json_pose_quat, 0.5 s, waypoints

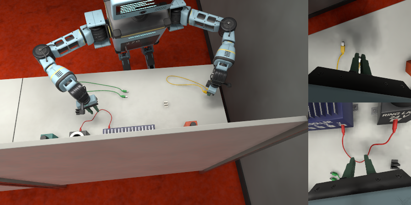R 477 -399 104, 22 17 -96, 1 -98 -17, 28. L 554 341 63, 4 -5 -100, 74 -67 7, 7. Base. Camera 1028 -226 1341, -37 14 -92, 30 95 3
{"right": {"position": [0.477, -0.399, 0.104], "rotation": [0.087, -0.990, 0.007, -0.110], "gripper": 0.028}, "left": {"position": [0.554, 0.341, 0.063], "rotation": [0.031, 0.914, 0.404, 0.011], "gripper": 0.007}, "base": [0.000, 0.000, 0.000]}

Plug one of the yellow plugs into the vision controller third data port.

{"right": {"position": [0.472, -0.231, 0.109], "rotation": [0.220, -0.966, 0.030, -0.135]}, "left": {"position": [0.543, 0.225, 0.069], "rotation": [0.172, 0.954, 0.241, 0.042], "gripper": 0.000}}
